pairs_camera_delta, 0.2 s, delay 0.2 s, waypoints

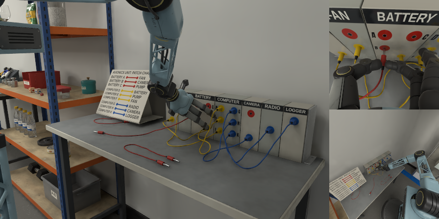R 121 30 1168, 49 48 72, 75 19 -64, 6, tips 0 -17 159, 30 94 176, 0 12 160, -30 94 177. Base. Camera 412, -1 -97 -24

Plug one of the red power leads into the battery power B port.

position x=+2 y=-2 z=+1 rotation rx=+8.4 ry=+2.9 rz=-6.8 grip=-6 thumb thumb_x=+0 thumb_y=+11 thumb_z=-7 index index_x=+0 index_y=+0 index_z=+0 middle middle_x=+0 middle_y=-18 middle_z=-12 ring ring_x=+0 ring_y=+0 ring_z=+0 | base forward=+0 left=+0 turn_left=+0.1
